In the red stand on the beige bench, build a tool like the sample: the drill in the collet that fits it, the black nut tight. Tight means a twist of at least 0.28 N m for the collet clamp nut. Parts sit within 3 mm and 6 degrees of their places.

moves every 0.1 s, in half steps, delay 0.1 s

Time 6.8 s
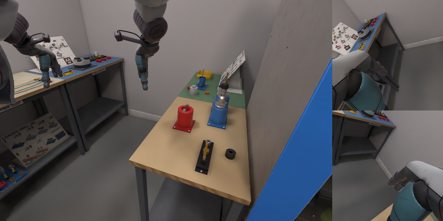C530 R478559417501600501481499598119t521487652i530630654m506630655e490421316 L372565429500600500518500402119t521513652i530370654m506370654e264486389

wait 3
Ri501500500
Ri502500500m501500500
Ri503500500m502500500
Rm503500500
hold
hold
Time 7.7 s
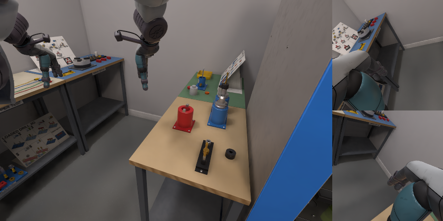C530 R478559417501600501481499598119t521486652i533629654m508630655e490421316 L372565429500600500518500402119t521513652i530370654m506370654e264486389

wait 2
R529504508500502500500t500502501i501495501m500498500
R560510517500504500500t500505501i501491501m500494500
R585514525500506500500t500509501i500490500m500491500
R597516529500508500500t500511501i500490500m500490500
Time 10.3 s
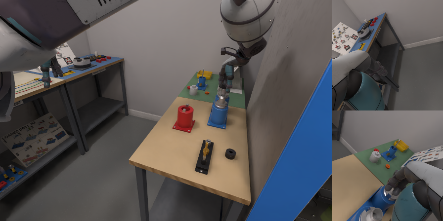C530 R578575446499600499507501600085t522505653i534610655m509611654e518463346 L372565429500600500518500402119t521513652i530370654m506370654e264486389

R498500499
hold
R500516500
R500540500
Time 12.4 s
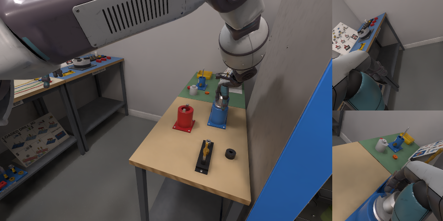C530 R578601446500600499507501600071t522513653i534603655m509604654e525480348 L372565429500600500518500402119t521513652i530370654m506370654e264486389

Rt499504500i500495500m500495500
Rt500504500i500495500m500495500
Rt500504500i500495500m500495500
Rt500499500i500495500m500495500
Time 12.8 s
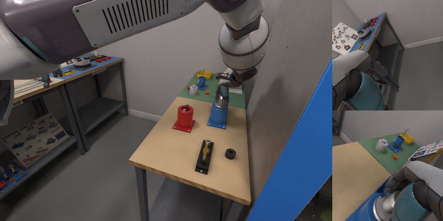C530 R578601446500600499507501600060t521517653i534597655m509598654e525480348 L372565429500600500518500402119t521513652i530370654m506370654e264486389

Rt500505500i500497500m500498500
Rt501520497i499491499m500492498
Rt503535493i499485497m500486496
Rt503537491i498482496m500483495
Rt503538491i498480496m500481495
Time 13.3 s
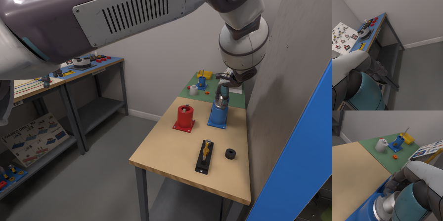C530 R578601446500600500507500600055t521520653i534595655m509596654e525480348 L372565429500600500518500402119t521513652i530370654m506370654e264486389

hold
hold
Rt503538490m499481495
hold
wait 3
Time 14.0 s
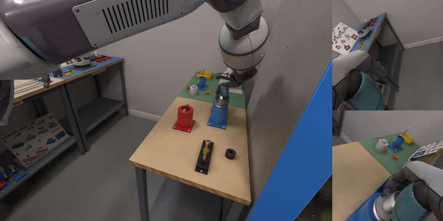C530 R578601446500600499507501600054t521520653i534595655m508595654e525480348 L372565429500600500518500402119t521513652i530370654m506370654e264486389

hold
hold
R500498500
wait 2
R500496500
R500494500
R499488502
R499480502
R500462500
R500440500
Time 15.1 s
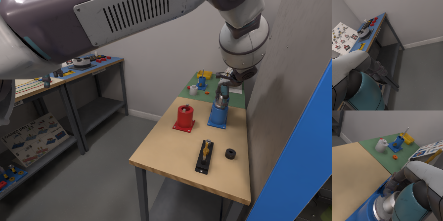C530 R578599446500600499507501600054t521520653i534595655m508595655e525479348 L372565430500600499518499402119t521513652i530370654m506370654e264486389

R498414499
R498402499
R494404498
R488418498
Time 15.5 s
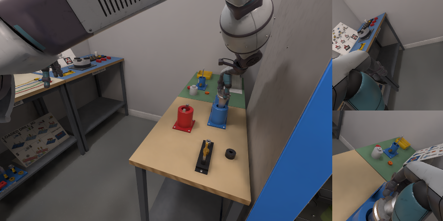C530 R578583446500600500507500600052t522521653i534591654m508596655e521469347 L372565429500600499518499402119t521513652i530370654m506370654e264486389

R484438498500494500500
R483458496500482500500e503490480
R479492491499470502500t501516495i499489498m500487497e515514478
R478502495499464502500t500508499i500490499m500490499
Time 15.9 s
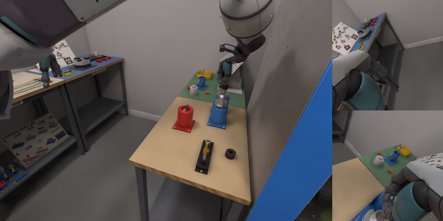C530 R574571445501600500498500600000t524557644i532575651m508577649e518461344 L372565429500600499518499402119t521513652i530370654m506370654e264486389

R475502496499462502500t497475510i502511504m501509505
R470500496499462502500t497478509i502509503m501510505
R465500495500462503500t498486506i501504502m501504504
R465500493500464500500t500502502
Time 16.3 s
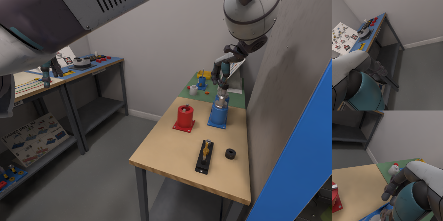C530 R569572445500600500470500596020t521540652i534581654m509580654e521465341 L372565429500600499518500402119t521513652i530370654m506370654e264486389

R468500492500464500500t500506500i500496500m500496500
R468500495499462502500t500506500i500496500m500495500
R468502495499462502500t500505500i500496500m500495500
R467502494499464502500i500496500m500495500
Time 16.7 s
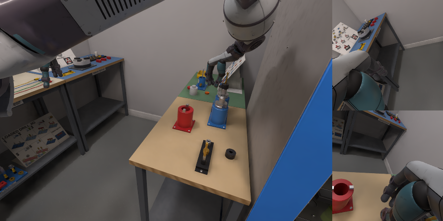C530 R562571443501600500445500584009t521545653i534576654m509574654e523468340 L372565429500600500518500402119t521513652i530370654m506370654e264486389

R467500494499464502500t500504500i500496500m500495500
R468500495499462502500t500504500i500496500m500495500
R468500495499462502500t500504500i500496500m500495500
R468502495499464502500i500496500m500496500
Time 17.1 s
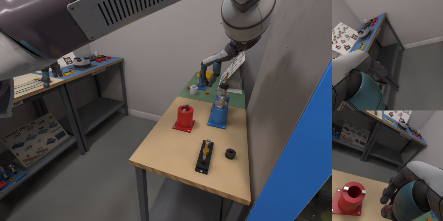C530 R555571442501600500425501566000t522550653i534571654m509568655e524471342 L372565429500600500518500402119t521513652i530370654m506370654e264486389

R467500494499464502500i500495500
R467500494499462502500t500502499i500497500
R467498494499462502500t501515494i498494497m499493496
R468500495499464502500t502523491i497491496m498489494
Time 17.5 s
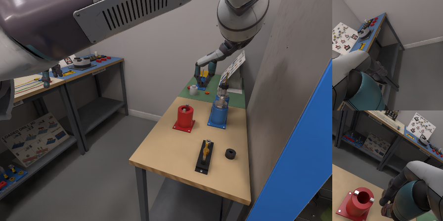C530 R547571440501600500409500542000t522552653i534566655m509565655e524473344 L372565429500600500518500402119t521513652i530370654m506370654e264486389

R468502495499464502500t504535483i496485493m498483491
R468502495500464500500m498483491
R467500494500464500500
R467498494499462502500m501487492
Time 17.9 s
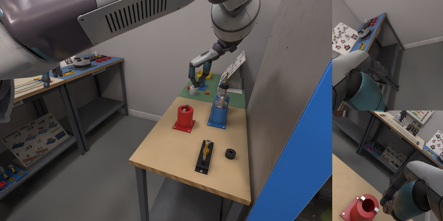C530 R541572439501600501401501517000t521558651i532566654m507561653e524475347 L372565429500600500518500402119t521513652i530370654m506370654e264486389

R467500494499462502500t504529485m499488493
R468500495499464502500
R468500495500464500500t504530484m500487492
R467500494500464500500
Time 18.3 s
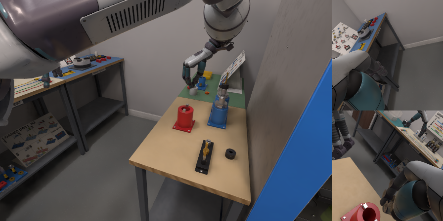C530 R534571438500600500401500489000t522558651i532567654m508560653e522475351 L372565429500600500518500402119t521513652i530370654m506370654e264486389

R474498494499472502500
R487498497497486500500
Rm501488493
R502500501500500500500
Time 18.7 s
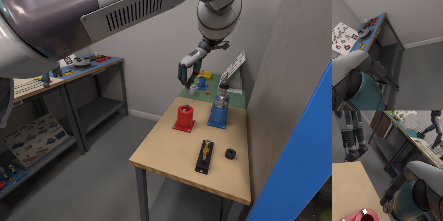C530 R529571437500600500404500473000t521558651i532567654m506560652e521474354 L372565429500600500518500402119t521513652i530370654m506370654e264486389

hold
R504502501500508500500t504522489i498489495m502493495
R513502503500522500500t501493500i501510501m503513502
R520502503500534500500t501466505i503532502m501540505
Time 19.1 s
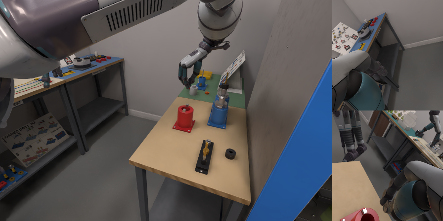C530 R530572437500600500403500477000t522559651i533568654m507559652e521474354 L372565429500600500518500402119t521513652i530370654m506370654e264486389

R523500503500538500500t500453504i502534501m502549503
R523500503500538500500t499458502i499524500m501536501
R523502503500538500500t499474498i499516498m501517498
R522502505501538498500t499488498i499509499
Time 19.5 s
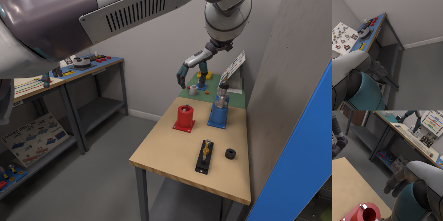C530 R535572438500600499400500504072t522513655i534603656m509608655e523475349 L372565429500600500518500402119t521513652i530370654m506370654e264486389

R522502505501536498500
R523500503503536500500
R523502503502538501500
R523500503500538500500
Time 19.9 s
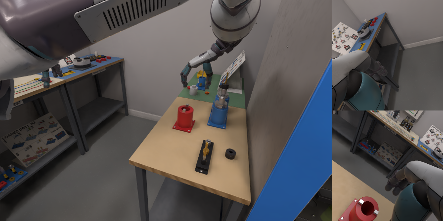C530 R540572439500600500405500532085t521506653i534610655m509611654e524473345 L372565429500600499518499402119t521513652i530370654m506370654e264486389

R522500505501536498500
R522500505501536498500
R522502505500538500500
R523502503501538498500
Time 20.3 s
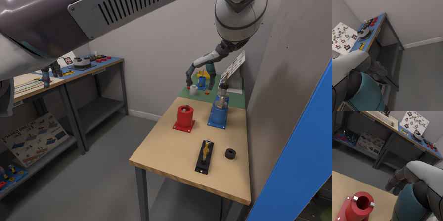C530 R545572440500600499418500557085t521506653i534610655m509611654e524470341 L372565429500600499518500402119t521513652i530370654m506370654e264486389

R523502503501536498500
R523500503501536498500
R522500505500538500500
R522502505500538500500
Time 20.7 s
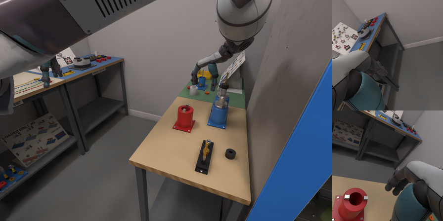C530 R549573441500600499436500577085t521506653i534610655m509611654e523466338 L372565429500600499518500402119t521513652i530370654m506370654e264486389

R522502505501536498500
R522502502501536498500
R523500503501538498500
R523500503501538498500
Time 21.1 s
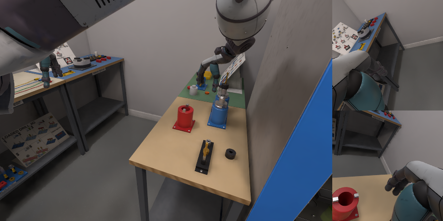C530 R554573442500600499460500592085t521506653i534610655m509611654e521461337 L372565429500600499518500402119t521513652i530370654m506370654e264486389

R522502505501536498500
R522502505500536500500
R522502505501536498500
R522502505501538498500
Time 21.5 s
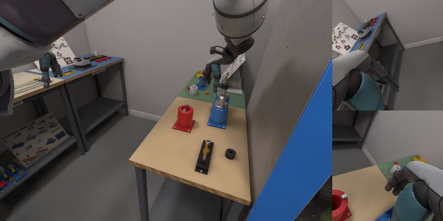C530 R559573443499600500487500599085t521506653i534610655m509611654e518457338 L372565429500600500518500402119t521513652i530370654m506370654e264486389

R522502502498538499500
R523500503498536499500
R522502505500536497500
R522502505501536498500
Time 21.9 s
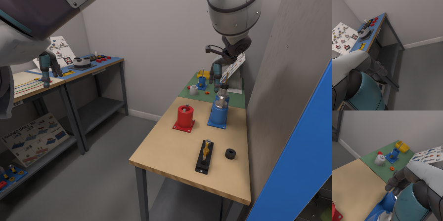C530 R564573443499600500515501599085t521505653i534610655m509611654e513452343 L372565429500600500518500402119t521513652i530370654m506370654e264486389

R522502505501538498500
R522502505500538497500
R522502505498536499500
R522502505500536500500
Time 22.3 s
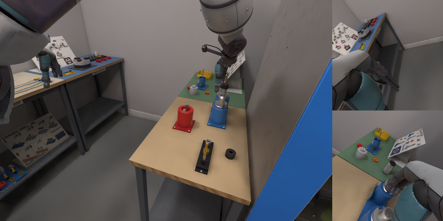C530 R569574444500600500542500591085t521505653i534610655m509611654e506448351 L372565429500600500518500402119t521513652i530370654m506370654e264486389

R522502505500538497500
R522502505498538499500
R522500505498538499500
R522502505498536499500
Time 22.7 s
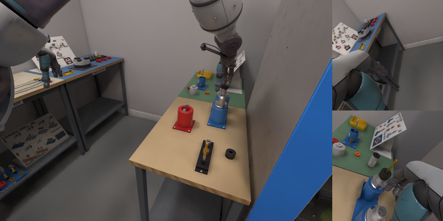C530 R574574445499600500565501576085t521505653i534610655m509611654e496447364 L372565429500600500518500402119t521513652i530370654m506370654e264486389

R523502503500536497500
R517500504500528497500
R507500503498514499500
hold
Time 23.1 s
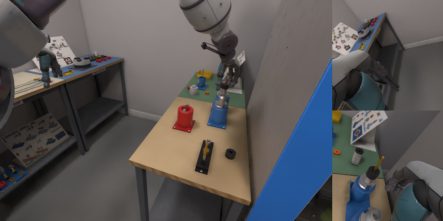C530 R578574446500600500581500559085t521505653i534610655m509611654e484449380 L372565429500600500518500402119t521513652i530370654m506370654e264486389

hold
hold
hold
R500528500
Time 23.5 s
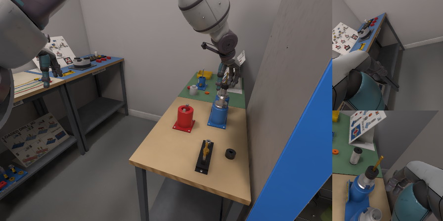C530 R578574446500600500581500559085t521505653i534610655m509611654e483450382 L372565429500600500518500402119t521513652i530370654m506370654e264486389

R498556499
R501580498
R502586501
R500578500
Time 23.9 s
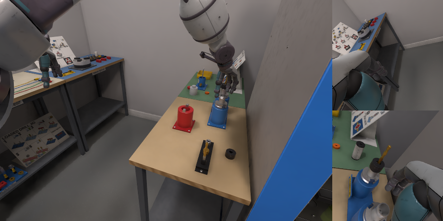C530 R578587446500600499581501559085t521505653i534610655m509611654e487455382 L372565429500600500518500402119t521513652i530370654m506370654e264486389

R498560499
R497542500
R498530499
R500518500
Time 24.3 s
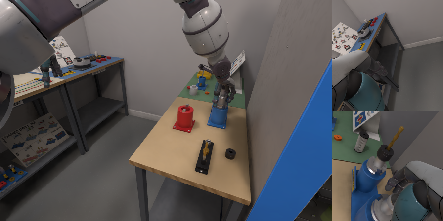C530 R578599446500600499581501559085t521505653i534610655m509611654e494463382 L372565429500600500518500402119t521513652i530370654m506370654e264486389

hold
R500500500
hold
hold
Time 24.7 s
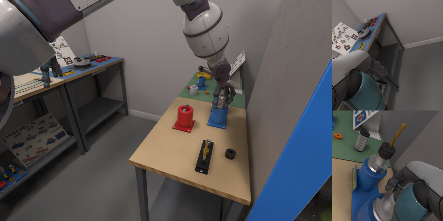C530 R578600446500600499581501559085t521505653i534610655m509611654e495464382 L372565429500600500518500402119t521513652i530370654m506370654e264486389

hold
Rt500506500i500498500m500496500
Rt500508500i500496500m500495500
Rm500495500
Rt500505500i500496500m500495500
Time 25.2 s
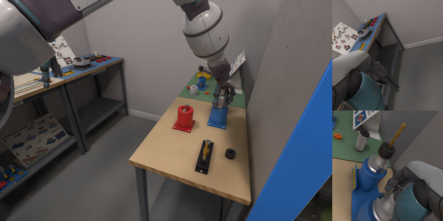C530 R578600446500600499581500559078t521510653i534608655m509608654e496464382 L372565429500600500518500402119t521513652i530370654m506370654e264486389

Rt500504500i500496500m500495500
Rt500504500i500496500m500495500
Rt500504500i500496500m500495500
Rt500504500i500495500m500495500
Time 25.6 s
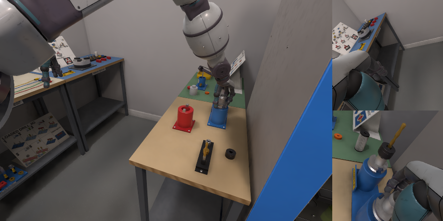C530 R578600446500600499581500559066t522516653i533603655m509602654e496464382 L372565429500600500518500402119t521513652i530370654m506370654e264486389

Rt500504500i500495500m500495500
Rt500499500i500495500m500495500
Ri500495500m501500500
Rt500500501i500499500
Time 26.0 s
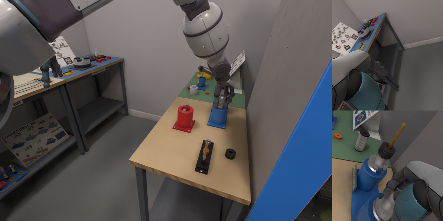C530 R578600446500600500581500559059t521517653i534597655m509597655e496464382 L372565429500600500518500402119t521513652i530370654m506370654e264486389

Rt501514499i500494499m500494499
Rt502529495i499487498m499486497
Rt503538491i498481497m499482495
Rt503536491m499482495
Rt503538490i498479496m499480494
hold
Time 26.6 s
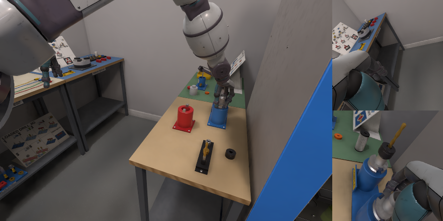C530 R578600446500600500581500559054t521521653i534595655m509595654e496464381 L372565429500600500518500402119t521513652i530370654m506370654e264486389

Ri498480496
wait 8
R500498500
hold
R500496500
R500494500
R500490500
R500484500
R500476500
R499470502
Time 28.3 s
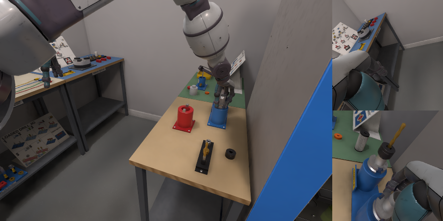C530 R578600446500600499581501559054t521521653i534595655m508595654e495464381 L372565429500600499518499402119t521513652i530370654m506370654e264486389

R497464500
R498458499
R498466499
hold
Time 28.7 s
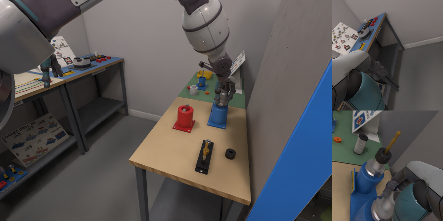C530 R578594446500600499581501559054t521521653i534595655m508595654e492460382 L372565429500600499518500402119t521513652i530370654m506370654e264486389

hold
hold
R500466500
R498436499
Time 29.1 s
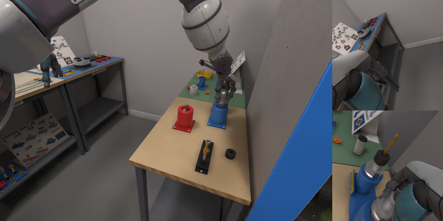C530 R578593446500600499581501559054t521521653i534595655m508595654e492460382 L372565429500600499518499402119t521513652i530370654m506370654e264486389

R497416500
R494418498e467460497
R490426497e471462495
R485440496500498500500e475464490
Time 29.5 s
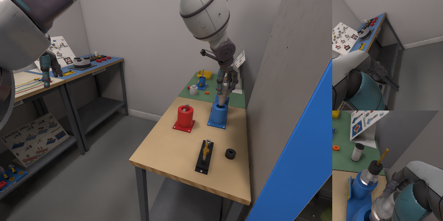C530 R578580446500600500581500559054t521521653i534595655m508595654e486452381 L372565429500600499518499402119t521513652i530370654m506370654e264486389

R484460498500484500500e509468463
R484474498500470500500e544476435
R484484495500464500500e558482421
R481488492502462501500e560492422
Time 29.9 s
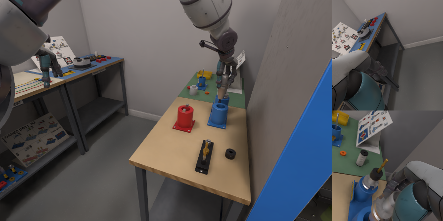C530 R575571446500600500574500568054t521521653i534595655m508595654e487445373 L372565430500600499518499402119t521513652i530370654m506370654e264486389

R477488494502460501500
R473490496502462501500
R471490498500462500500
R473492496502462501500
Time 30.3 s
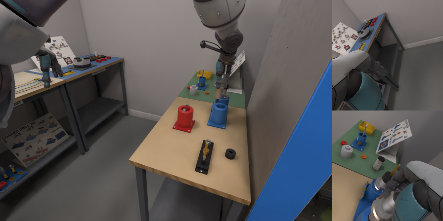C530 R570571445500600500552500585054t521521653i534595655m508595654e499444358 L372565429500600499518499402119t521513652i530370654m506370654e264486389

R475492496502462501500
R474492494500462503500
R473490496500462503500
R473492496502462501500
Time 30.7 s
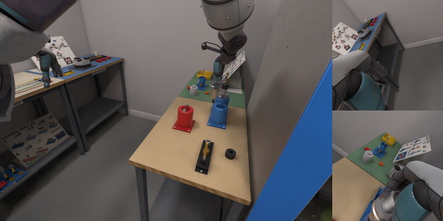C530 R565571444500600500526500597054t521521653i534595655m508595654e507447347 L372565429500600499518499402119t521513652i530370654m506370654e264486389

R473492496500462500500
R473492496499462502500
R473492496500462503500
R474492494502464501500
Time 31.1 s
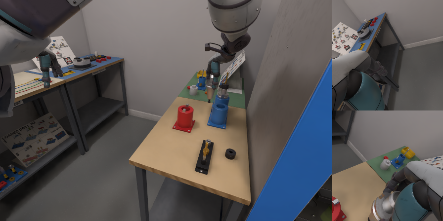C530 R559571443501600499498501600054t521521653i534595655m508595654e513451340 L372565429500600499518499402119t521513652i530370654m506370654e264486389

R474492494500464500500t502538490m501481495
R474492494499462502500
R473492496500462503500e522528489
R474492494502462501500
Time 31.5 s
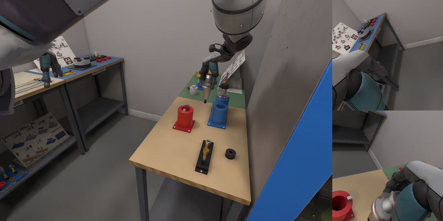C530 R554571442501600500470501595054t521521653i534595655m509595655e517455337 L372565429500600499518500402119t521513652i530370654m506370654e264486389

R474492494500462500500
R474492494499462502500
R473492496499462502500
R473494496499464502500
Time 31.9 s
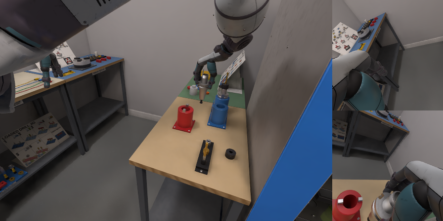C530 R549571441501600500444500583054t521521653i534595655m510595655e521461336 L372565429500600500518500402119t521513652i530370654m506370654e264486389

R473492496499464502500
R473492496500462500500
R474492494500462500500
R474492494499462502500
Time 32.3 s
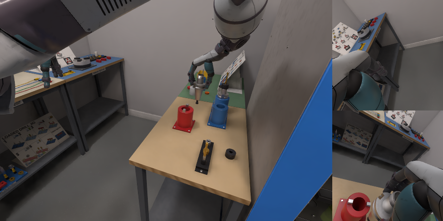C530 R543571440501600500424501565054t521521653i534595655m510595655e522465338 L372565429500600499518500402119t521513652i530370654m506370654e264486389

R474492494499462502500
R473492496499464502500
R473492496500464500500
R473492496500462500500
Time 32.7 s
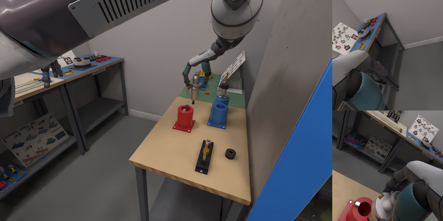C530 R538571439500600500409500541054t521521653i534595655m510595655e523469341 L372565429500600499518500402119t521513652i530370654m506370654e264486389

R474492494499462502500
R474494494499462502500
R473494496500462500500
R475494496500466500500
